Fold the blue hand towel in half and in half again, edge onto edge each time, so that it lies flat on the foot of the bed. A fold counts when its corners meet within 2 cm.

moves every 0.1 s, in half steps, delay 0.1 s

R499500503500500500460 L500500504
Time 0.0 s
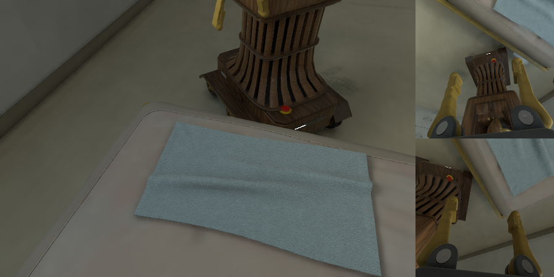C549 R518573399500600500409500458100e537459447 L598551395500600500409500458100e649497451

R489512496500500500460 L502498505
R475534487500498500460 L508498509
R456560475500496500460 L517498514
R440582467500496500478 L521500519
R431594463498496501500 L528500523
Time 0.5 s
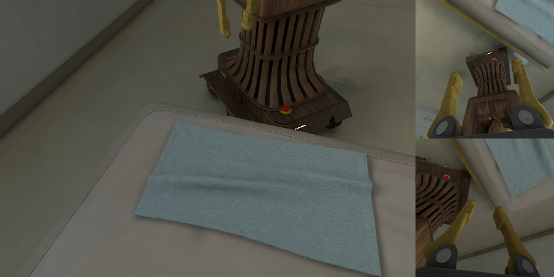C549 R512582395501600501410501456035e530461435 L601551397500600500409500458100e652496453

R426602461498496501500 L531500526
R423604460498494501500 L534498527
R421606458 L534498529
R421608458498494501500 L534498529
R421608458 L537498530
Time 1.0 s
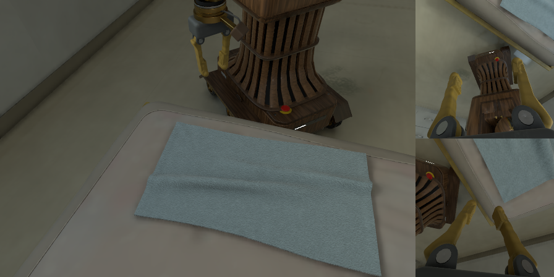C549 R499601388501600501411501454035e509474412 L607551401500600500409500458100e659496457

R423608460498494501500 L537498530
R425608459498494501500 L536498528
R431608463 L534498527
R440606467 L531498526
R452598475 L528498523
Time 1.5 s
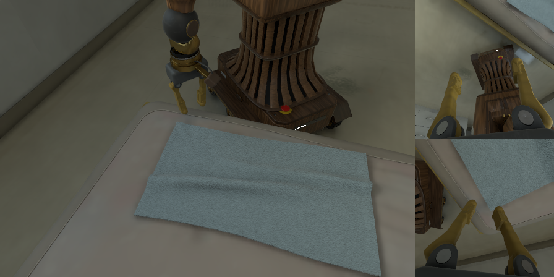C549 R485622380501600501413501451035e494494399 L614551406500600500409500458100e666496462

R464584483 L523500523
R475560489 L518500516
R487534495
hold
hold
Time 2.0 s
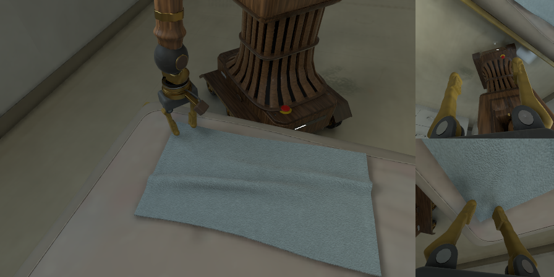C549 R480634377500600500413501451035e488505395 L617551409500600500409500458100e669496465

hold
hold
hold
L497498503
R497496503
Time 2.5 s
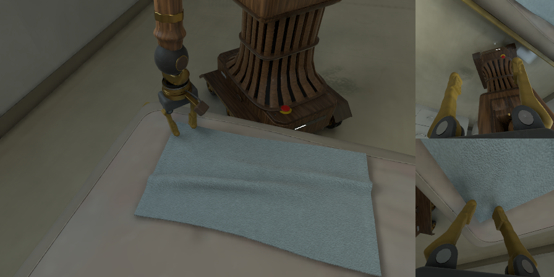C549 R480634377500600500413500451035e488505395 L617551409500600500409500458100e669496465

L498496505
hold
hold
hold
hold
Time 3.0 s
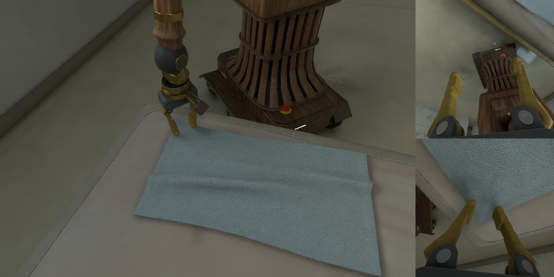C549 R480634378500600500413500451035e488505395 L617551409500600500409500458100e669496465

R498500501
R498504501
R499510503
R499512503
R499514503
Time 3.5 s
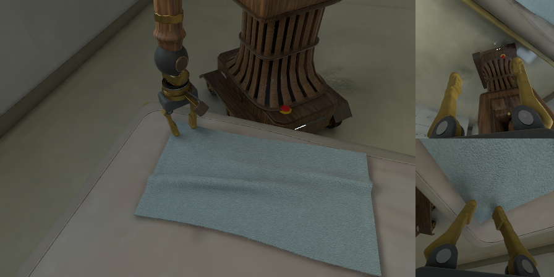C549 R480636378500600500413501451035e487506395 L617551409500600500409500458100e669496465

R498514501
R498514501
R498514501
R499514503
R501498502 L499500503
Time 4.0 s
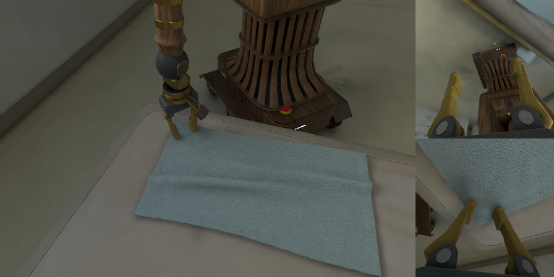C549 R480638377500600500413500451035e487508394 L617551409500600500409500458100e669496465

R499498503
hold
hold
hold
hold
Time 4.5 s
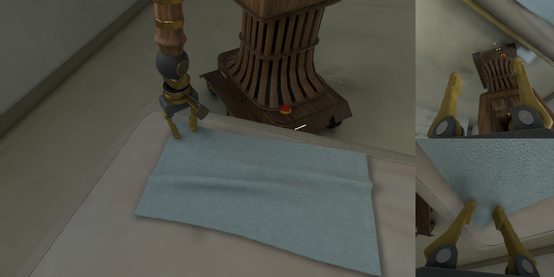C549 R480638377500600500413500451035e487508394 L617551409500600500409500458100e669496465

R494502511
R492502521500502500500
R486502532500504500500
R481502541500506500500
R479502542500506500500
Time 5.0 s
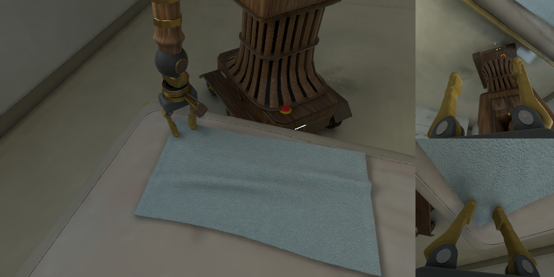C549 R479638381500600500412500452035e484508395 L617551409500600500409500458100e669496465

R482502539500506500500
R487502530
hold
hold
hold
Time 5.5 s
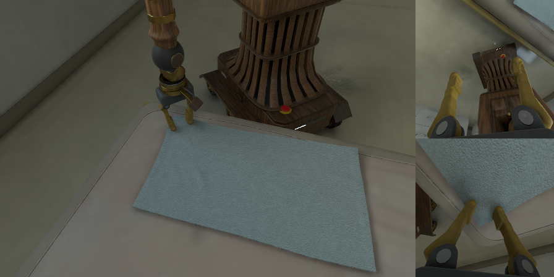C549 R477638385500600499411500454035e479507397 L617551409500600500409500458100e669496465

hold
R501472506
R512446501
R546434491
R582442477
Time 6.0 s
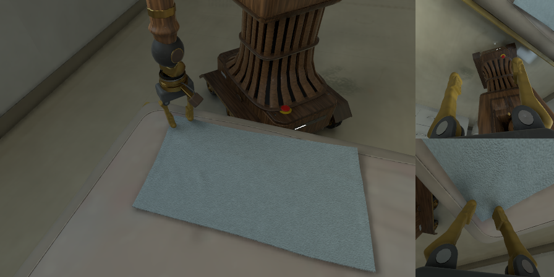C549 R479632385501600499411500454035e482502398 L617551409500600500409500458100e669496465

R611464469
R629480465
R637490464
R640494465500498500500
R641494464
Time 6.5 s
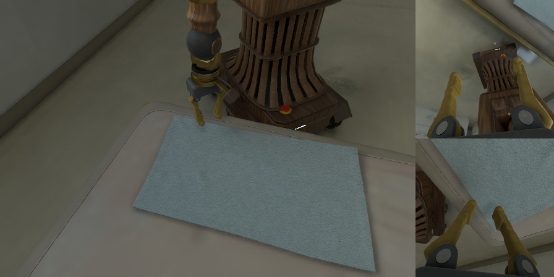C549 R506627377500600500411500454035e507497395 L617551409500600500409500458100e669496465

R641494464
R641494464
R641496464e661536523
R641496462499498498500
R642496461
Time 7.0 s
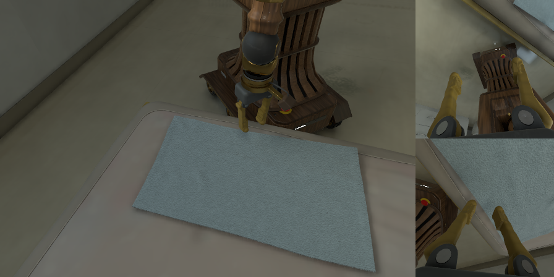C549 R531627370499600500412499453035e535499398 L617551409500600500409500458100e669496465

R642494461
R641494464500498500500
R641494464
R641494464e578566529
R641494464499498498500e552566514
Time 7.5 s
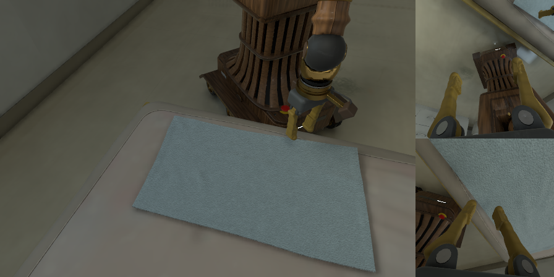C549 R559626362499600500412499452035e558507406 L617551409500600500409500458100e669496465

R637496464e530570500
R625510467e519584487
R607526470e508598479
R571546482e497600473
R538556492
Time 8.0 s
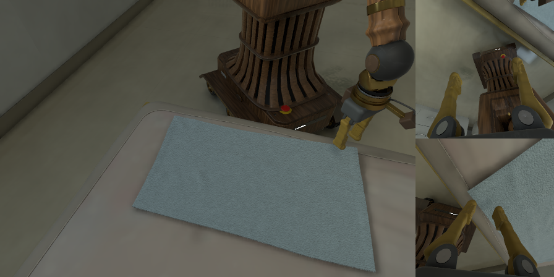C549 R583630355499600501413500451035e562518406 L617551409500600500409500458100e669496465

R510544498
R501526502
hold
hold
hold
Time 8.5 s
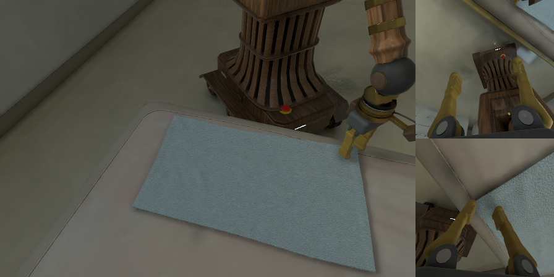C549 R584635355500600500412500452035e561524405 L617551409500600500409500458100e669496465

hold
R499498503
R501502506
R502504510
R503508512
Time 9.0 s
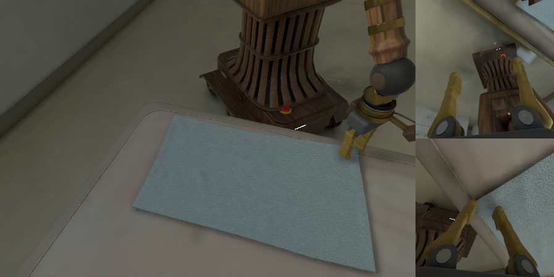C549 R585636355500600500412500452035e562524405 L617551409500600500409500458100e669496465

R501510508
R501512506
R499512503
R497512503
R497514503
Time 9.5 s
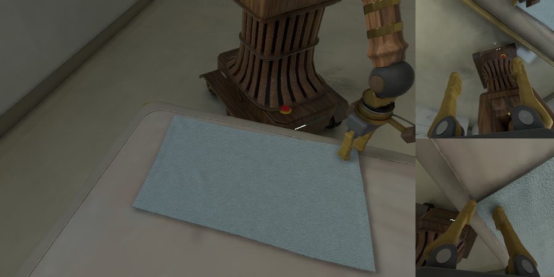C549 R585638355500600500412500452035e562526405 L617551409500600500409500458100e669496465

R497498503
hold
hold
hold
hold
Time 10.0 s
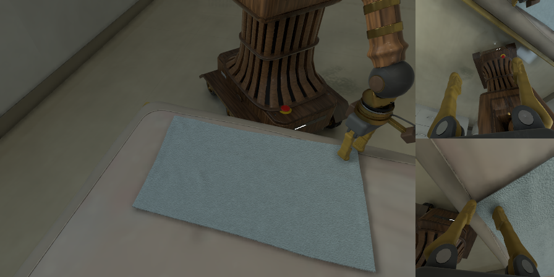C549 R585638355500600500412500452035e562526405 L617551409500600500409500458100e669496465

hold
R497498503500500500490
R497500503500500500490
R495500502500500500490
R495500502500500500490
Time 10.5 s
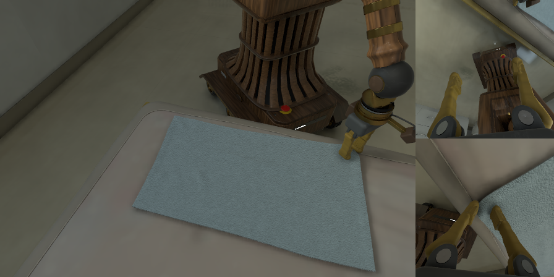C549 R585638355500600500412500452025e562526405 L617551409500600500409500458100e669496465

R494500501500500500490
R494500501500500500492
R496500502500500500492
R496500502
hold
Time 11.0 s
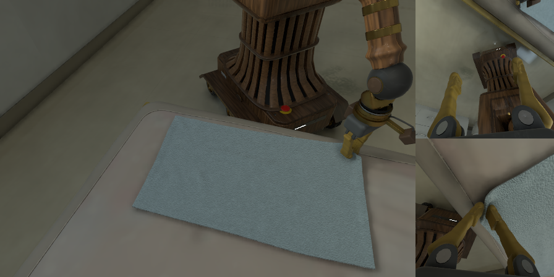C549 R584638355499600500412499452006e562527404 L617551409500600500409500458100e669496465

hold
R489476500
R478454494
R455436483499502498500
R431434472501504497500
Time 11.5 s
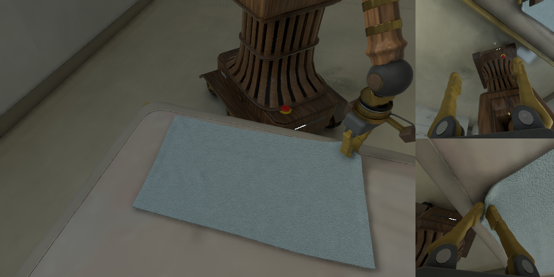C549 R580632353500600500412500452006e560522404 L617551409500600500409500458100e669496465

R407446462502508499500 L499500503
R392462458502510499500
R384482455
R383496453500508500500
R381506452
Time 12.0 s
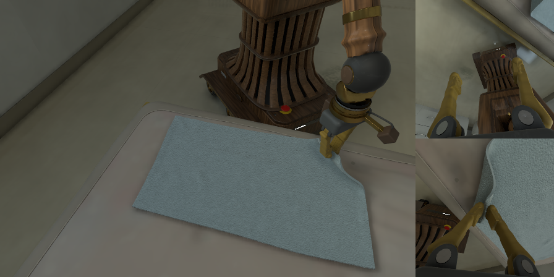C549 R560627344500600500410501457006e548515397 L617551409500600500409500458100e669496465

R381512452498506501500 L499498503
R381514452498506501500
R381514452
R381512452498506501500
R379510453494506501500
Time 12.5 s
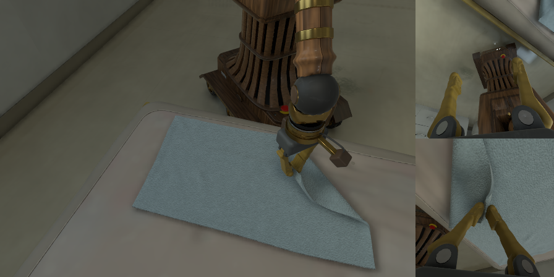C549 R536630334500600500408500460006e533519391 L617551409500600500409500458100e669496465

R380508450489506500500
R380508450485506500500
R379506453481506502500
R377504458481506502500
R375502470483512501500
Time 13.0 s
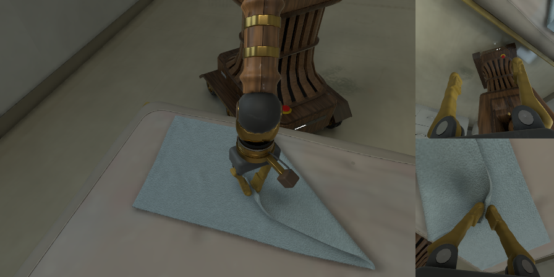C549 R513631325500600490407496464006e518523387 L617551409500600500409500458100e669496465

R372500482487520501500
R371500500496530500500e440534498
R371498515501538497500e445534498
R372498528505542498500
R374498536505546498500
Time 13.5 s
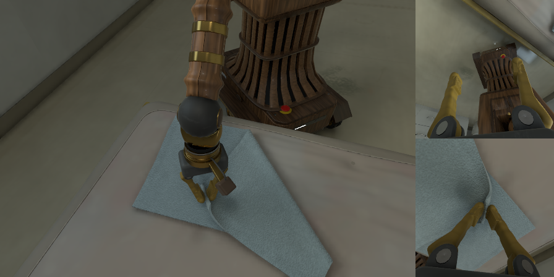C549 R488632325498599489401497485006e504524387 L617551409500600500409500458100e669496465

R376498541507546497500
R383498547507548497500
R406498559509548496500
R431496572511548495500
R460496588513548494500
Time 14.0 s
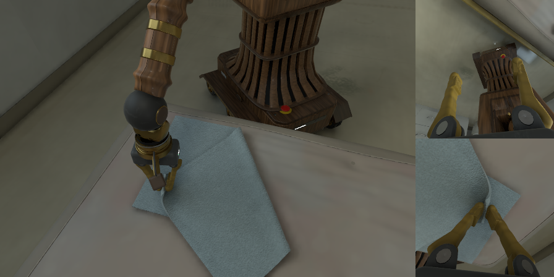C549 R470632334498600494401499514006e493524389 L617551409500600500409500458100e669496465

R479498597511548495500
R495498603507550497500
R503498606504550498500
R510496607503550501500
R519496607503550501500
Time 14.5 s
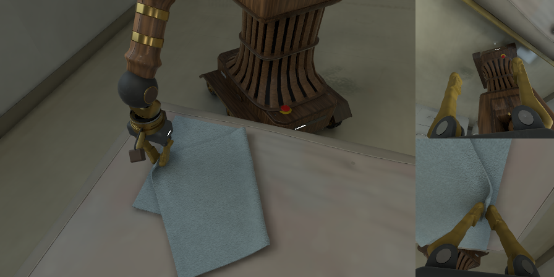C549 R468632355500600499412500548006e491514391 L617551409500600500409500458100e669496465

R526496604502552499500
R532498602502550499500
R531498591502546499500
R529498577500538500500
R519496553500526500500
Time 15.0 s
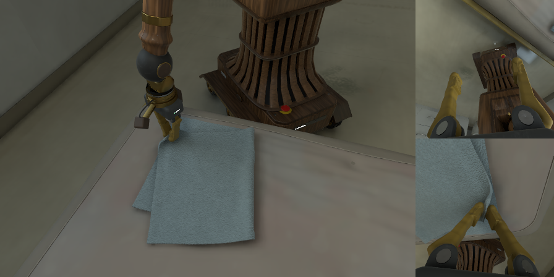C549 R474632373500600500432500573006e489505394 L617551409500600500409500458100e669496465

hold
hold
R500498504
R499498503502500499500
hold
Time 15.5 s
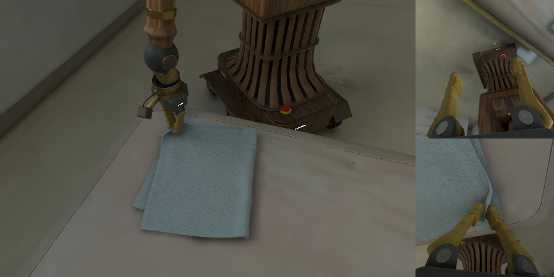C549 R475632375500600500434500576006e488504395 L617551409500600500409500458100e669496465

hold
hold
R509502511500506500500
R519504522500514500500
R528508534500520500500
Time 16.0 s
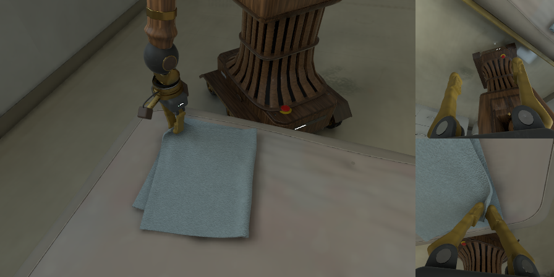C549 R477632376500600501436500577006e489504395 L617551409500600500409500458100e669496465

R532508538498522501500
R534508537498522501500
R533508536500522500500
R517506534500520500500
R498504531500516500500
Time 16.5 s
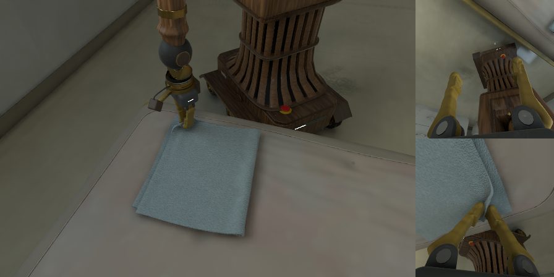C549 R483634383500600500449500586006e488504395 L618551409500600500409500458100e669496465

R479502527
R468500521
R471500513
R482498508
hold
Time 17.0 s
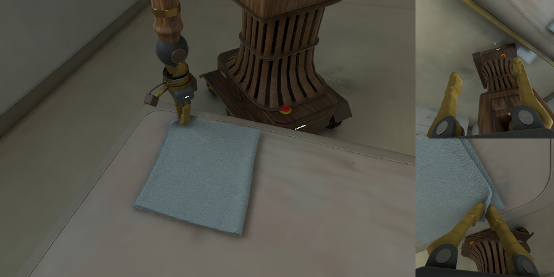C549 R479635386500600500452500588006e482504397 L617551409500600500409500458100e669496465

hold
hold
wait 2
R498498501500500500529
hold
hold
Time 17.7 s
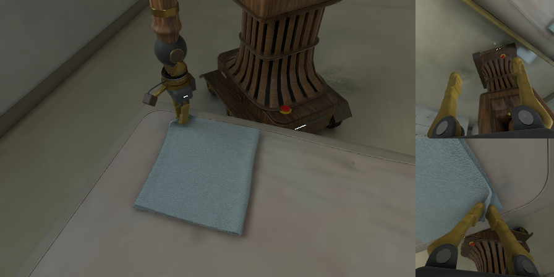C549 R479635386500600500452500587027e482504397 L617551409500600500409500458100e669496465

hold
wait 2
R494502511
R485506526
R475508542
R468506556
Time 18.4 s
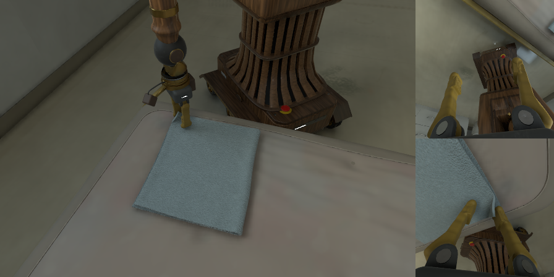C549 R478635388500600500451500587035e478505399 L617551409500600500409500458100e669496465

R466498561
R467488558
R474484546
R483486531
hold
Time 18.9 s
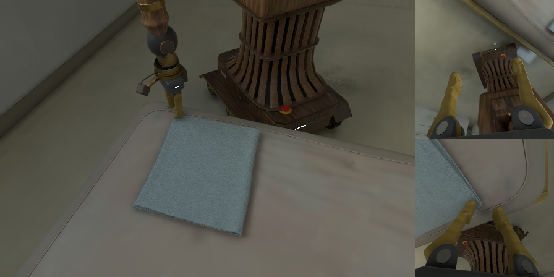C549 R472635399500600500451500587035e468504405 L617551409500600500409500458100e669496465

hold
R497498503
hold
hold
R497466497
R496438486499506498500
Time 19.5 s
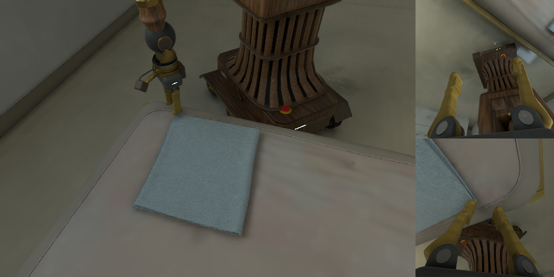C549 R472634399500600500452500587035e468503406 L617551409500600500409500458100e669496465

R491430460499532494500
R488446433498562490500
R485468406498588486500e592502451
R484482389497602484500
R483490383496610482500
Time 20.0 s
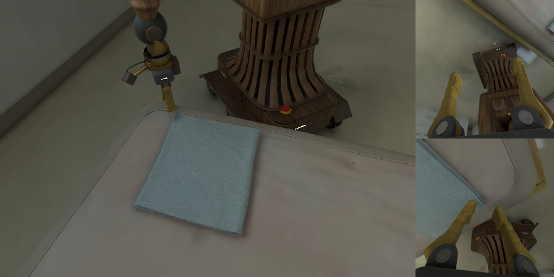C549 R470624389505600499482502598035e479496403 L617551409500600500409500458100e669496465

R484494380496612480500
R483496381496612480500
R482496379496612480500
R482496379496612480500
R480496380496612480500
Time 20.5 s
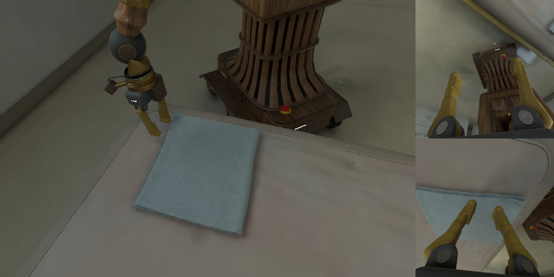C549 R466624362514598489561501579035e490505394 L617551409500600500409500458100e669496465

R480496380496612482500
R478496381496614482500
R478496381496614482500
R478498385496612482500
R480510395495602485500
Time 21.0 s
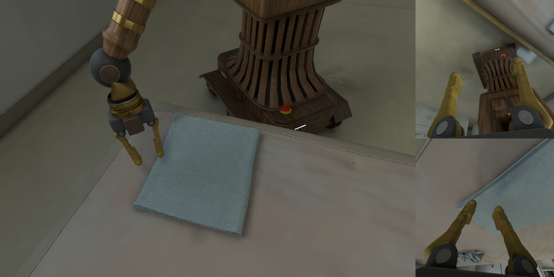C549 R463623341513597478597492522035e495517389 L617551409500600500409500458100e669496465

R483526411496588486500
R487546440496562491500
R489558470
R492546491
R494528501
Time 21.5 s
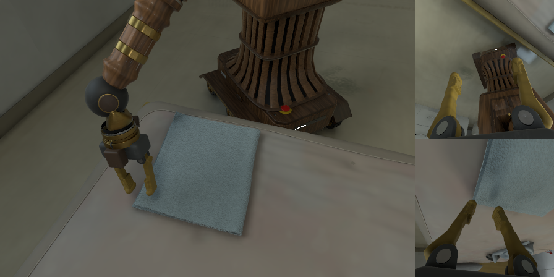C549 R460630326509595471596484476035e495532388 L617551409500600500409500458100e669496465

hold
hold
hold
hold
hold
R498502505
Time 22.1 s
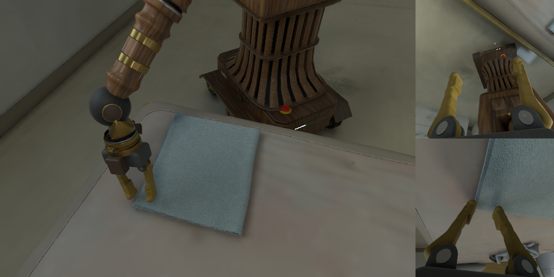C549 R460633326508595470596484475035e494533388 L617551409500600500409500458100e669496465

R499506507
R499510507
R500512504
R500512504
R501512502
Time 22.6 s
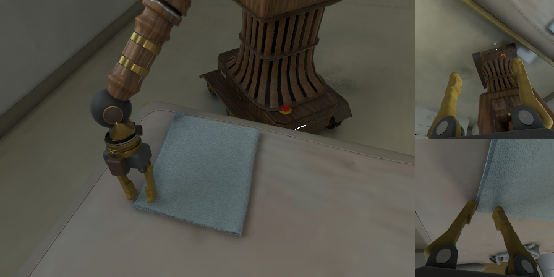C549 R460635326508595470596484475035e494535388 L617551409500600500409500458100e669496465

R500512504
R500512504e506540499
R500514504e509542500
R502516504
R502498504
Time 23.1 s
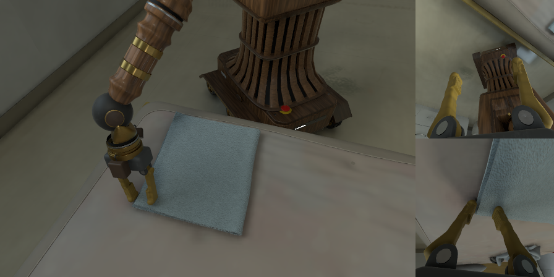C549 R460637326507595470596485475034e495537388 L618551409500600500409500458100e669496465

L498500501
hold
hold
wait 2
R502498504500500500490
R507498501500500500490
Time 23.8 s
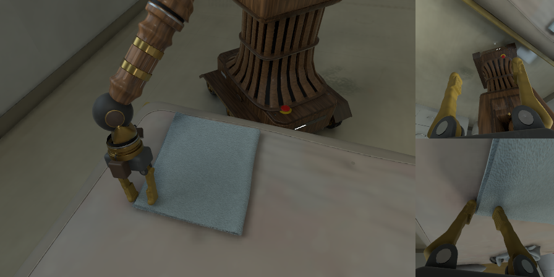C549 R460637326508595470596484475035e495537388 L618551409500600500409500458100e669496465

R512500501500500500490
R515498500500500500490
R515498500500500500490
R513498499500500500492
R511498500500500500493
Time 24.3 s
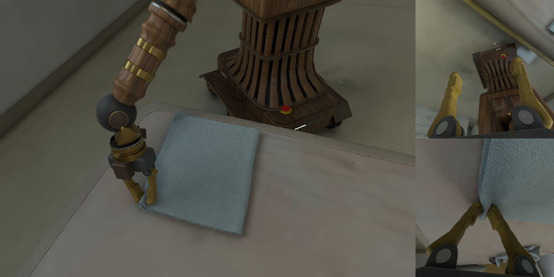C549 R462637326508595471596485475011e496537388 L618551409500600500409500458100e669496465

hold
hold
hold
hold
R508474509
R515452515
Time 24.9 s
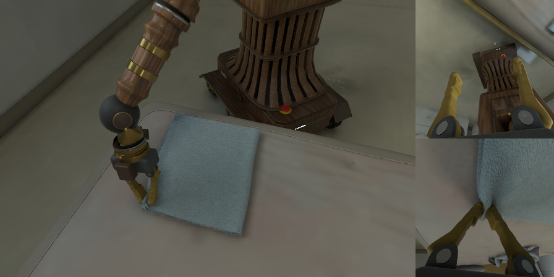C549 R463637325508595471596485475007e497536387 L618551409500600500409500458100e669496465

R525438522501492502500
R527440527504484505500
R523458523506484504500
hold
hold
